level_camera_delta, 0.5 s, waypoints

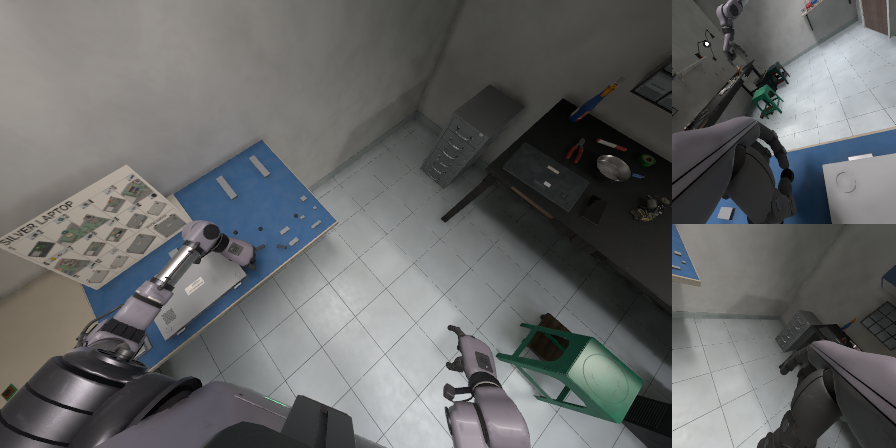R 335 732 -95, 0 100 0, 32 0 95, 56, tips 15 -2 124, 25 95 126, 5 44 74, -11 40 66, -27 38 60. L -331 846 173, 1 100 1, -92 1 39, 4, tips 15 -31 109, 22 -57 110, 5 -45 63, -12 -42 56, -28 -40 52. Base. Head 19 69. Camera 1710, 0 93 36, 100 0 0

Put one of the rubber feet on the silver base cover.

R500500500500500500500t500501501i500500500m500500500r500500500l500500500 L455515461499526500496t503493497i500506497m500500499r500499499l500499499 B500500500
